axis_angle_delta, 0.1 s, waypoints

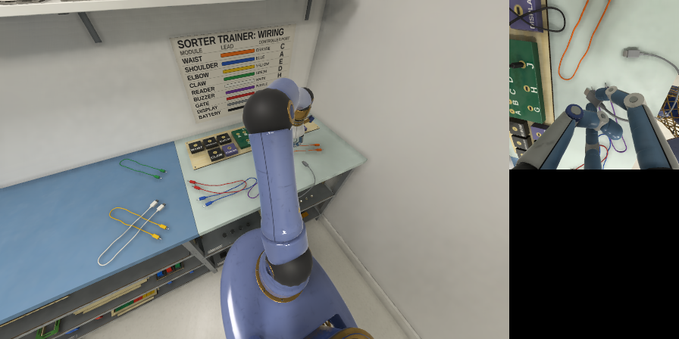R 478 -294 114, 16 -8 -98, -90 40 -18, 22, tips 0 28 102, 13 3 144, -14 3 145. Base. Camera 9 117 654, 57 -28 -77, -44 -90 0

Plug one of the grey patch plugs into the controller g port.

position: 2.1 1.2 0.4; rotation: 0.17 0.33 -0.93 17.8; gripper: 0.7; thumb: 0.0 0.0 -0.2; index: -1.4 -0.3 -0.7; middle: 1.4 -0.1 -0.6
base: 0.0 0.1 0.0
